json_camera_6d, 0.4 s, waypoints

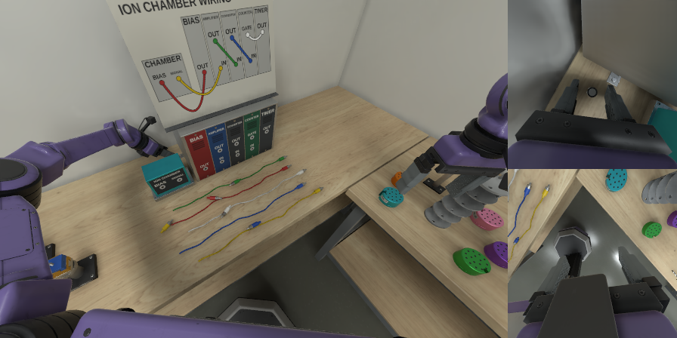R 367 39 401, 0 64 77, 100 6 -5, 94. L -368 -70 816, 34 23 91, 77 49 -41, 49. Base. Camera 604, 0 -64 -77
{"right": {"position": [0.367, 0.039, 0.401], "rotation": [0.080, -0.767, 0.637, 0.997, 0.061, -0.052], "gripper": 0.094}, "left": {"position": [-0.368, -0.070, 0.816], "rotation": [0.546, -0.838, 0.011, 0.766, 0.494, -0.412], "gripper": 0.049}, "base": [0.000, 0.000, 0.000]}

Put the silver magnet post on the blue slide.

{"right": {"position": [0.367, 0.039, 0.401], "rotation": [0.082, -0.766, 0.638, 0.997, 0.063, -0.053], "gripper": 0.094}, "left": {"position": [-0.368, -0.070, 0.816], "rotation": [0.545, -0.839, 0.002, 0.763, 0.495, -0.415], "gripper": 0.016}, "base": [0.000, 0.000, 0.001]}
